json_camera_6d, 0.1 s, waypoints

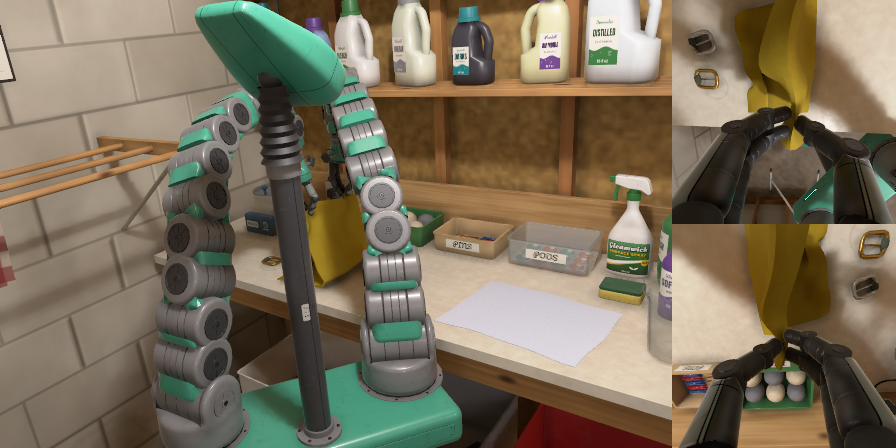R 27 -102 1693, 9 95 31, -78 -13 61, 0, tips 0 -10 146, 12 8 147, -12 6 147. L -87 -40 1561, 20 87 45, 78 14 -61, 2, tips 0 19 145, 12 0 144, -12 0 145. Camera 701, -10 -94 -34
{"right": {"position": [0.027, -0.102, 1.693], "rotation": [-0.620, 0.299, -0.726, -0.780, -0.131, 0.612], "gripper": 0.000, "thumb": [0.000, -0.010, 0.146], "index": [0.012, 0.008, 0.147], "middle": [-0.012, 0.006, 0.147]}, "left": {"position": [-0.087, -0.040, 1.561], "rotation": [0.594, -0.473, 0.651, 0.779, 0.136, -0.612], "gripper": 0.002, "thumb": [0.000, 0.019, 0.145], "index": [0.012, 0.000, 0.144], "middle": [-0.012, 0.000, 0.145]}}

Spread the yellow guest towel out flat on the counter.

{"right": {"position": [0.064, -0.167, 1.631], "rotation": [-0.589, 0.484, -0.647, -0.780, -0.131, 0.611], "gripper": 0.000, "thumb": [0.000, 0.025, 0.124], "index": [0.012, -0.020, 0.132], "middle": [-0.012, -0.019, 0.132]}, "left": {"position": [-0.049, -0.101, 1.500], "rotation": [0.579, -0.517, 0.630, 0.776, 0.115, -0.620], "gripper": 0.000, "thumb": [0.000, -0.012, 0.128], "index": [0.012, 0.019, 0.133], "middle": [-0.012, 0.021, 0.132]}}
